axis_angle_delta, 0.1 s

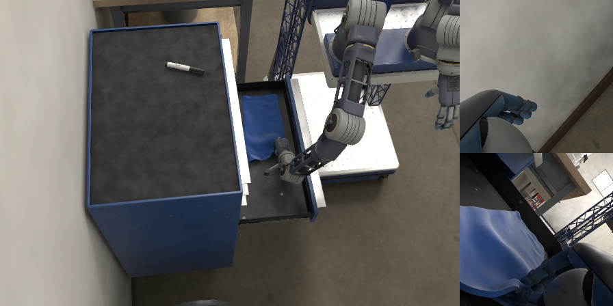R 355 -381 27, -41 0 -91, -91 -1 41, 3, tips 13 32 105, 18 47 106, 3 48 106, -11 43 102. L 617 -73 664, 0 0 -100, -100 0 0, 81, tips 13 10 103, 18 -89 104, 3 -89 105, -11 -90 102. Camera 1254 -731 1745, -46 8 -88, 12 99 3

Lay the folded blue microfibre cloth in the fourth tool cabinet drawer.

right position: -0.4 -0.1 0.2; gripper: 2.9; thumb: 0.0 -1.4 0.0; index: -0.1 1.5 -0.1; middle: 0.0 1.2 0.0; ring: 0.0 1.7 0.0
left position: 0.0 0.0 0.0
